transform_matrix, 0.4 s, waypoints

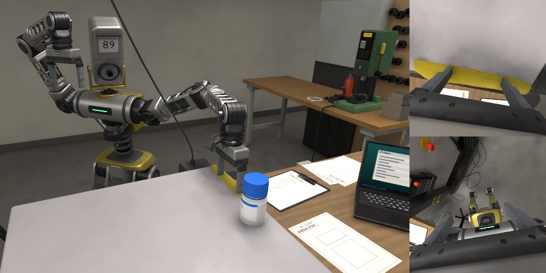R 279 6 229, 0 0 -100, 0 -100 0, 110. L 369 649 14, 0 0 -100, -71 -71 0, 104. Camera 1148 834 473, -88 -30 -37, -33 94 2
right matrix: 1.000 0.000 0.000 0.279 0.000 -1.000 0.002 0.006 0.000 -0.002 -1.000 0.229; gripper: 0.110
left matrix: 0.706 -0.708 0.003 0.369 -0.708 -0.706 0.000 0.649 0.002 -0.003 -1.000 0.014; gripper: 0.104

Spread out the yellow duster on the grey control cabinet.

right matrix: 1.000 0.000 0.000 0.279 0.000 -1.000 0.001 0.006 0.000 -0.001 -1.000 0.229
left matrix: 0.707 -0.707 0.000 0.369 -0.707 -0.707 0.006 0.650 -0.004 -0.004 -1.000 0.011
